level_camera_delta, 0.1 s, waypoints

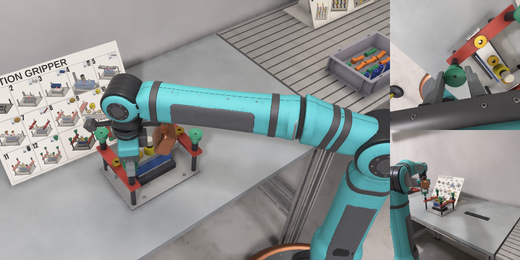R -124 857 708, 0 100 0, -16 0 99, 38. Base. Camera 1031, 3 72 70, 100 -4 0

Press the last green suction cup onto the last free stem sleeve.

R499515500499500500485
